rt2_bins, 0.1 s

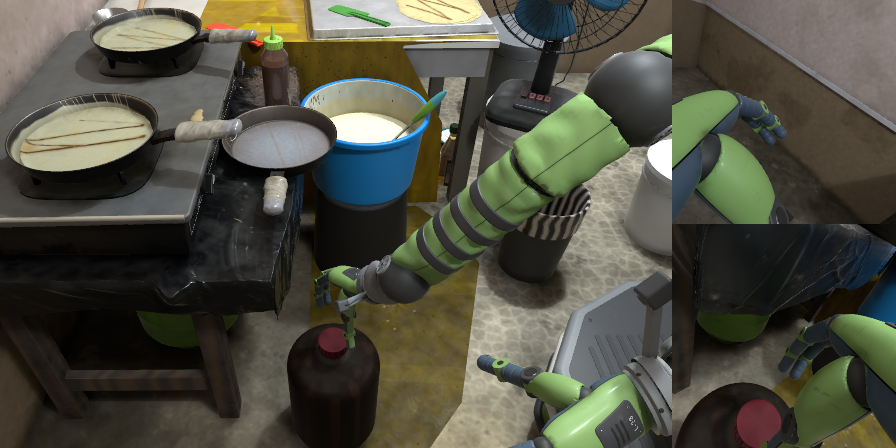R 727 -120 354, 15 1 -99, 47 -88 6, 92, tips 15 -13 145, 23 95 144, 6 94 144. L 613 245 685, 70 -43 -58, -55 -83 -5, 118, tips 15 27 141, 23 -110 144, 6 -110 144. Camera 732 507 1164, 0 -74 -67, -100 1 0

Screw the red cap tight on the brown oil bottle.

0 123 127 137 128 116 137 40 128 126 127 128 128 128 128 128 128 128 128 128 128 128 128 0 128 128 128 128 128 128 128 128 128
